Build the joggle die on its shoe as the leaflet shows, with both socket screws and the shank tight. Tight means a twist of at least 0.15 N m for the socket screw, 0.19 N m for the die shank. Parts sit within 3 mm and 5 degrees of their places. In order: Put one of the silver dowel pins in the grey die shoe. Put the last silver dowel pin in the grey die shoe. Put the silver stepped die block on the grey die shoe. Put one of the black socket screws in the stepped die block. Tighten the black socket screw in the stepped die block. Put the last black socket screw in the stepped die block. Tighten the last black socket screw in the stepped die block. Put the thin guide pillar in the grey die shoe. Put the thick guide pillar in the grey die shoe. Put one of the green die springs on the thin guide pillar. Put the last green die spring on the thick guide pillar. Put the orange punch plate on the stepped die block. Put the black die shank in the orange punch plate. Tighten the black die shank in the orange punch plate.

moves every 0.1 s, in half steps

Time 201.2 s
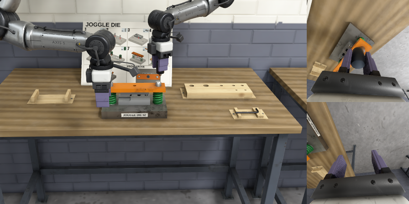C526 R461617493500600499504499400068e381561511 L504615560500600500556500417031e567551612

L422496479500412500500
L423498477499414498500
L425500476499416498500
L430504477500422500500
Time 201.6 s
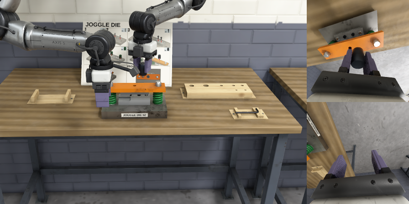C526 R461617493500600499504499400068e381561511 L488615555500600500594500467031e540554618

L441508481500434500500
L466518491500462500500
L488526497498486501500
L500518500
